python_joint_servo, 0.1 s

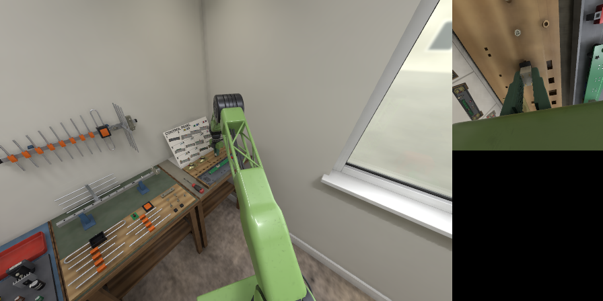R joints 2 57 75 0 47 54, 1034 -42 14, 0 0 -100, -84 -55 0, 17. Torso joints 615. Base. Camera 25 170 760, 79 -23 -56, -28 -96 0
arm.servo_j([0.043, 1.001, 1.318, -0.001, 0.821, 0.947])
arm.gripper.move(0.017)
torso.move(0.615)
base.move(0.000, 0.000, 0.000)

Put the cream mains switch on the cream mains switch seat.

arm.servo_j([0.043, 0.999, 1.316, -0.001, 0.825, 0.947])
arm.gripper.move(0.000)
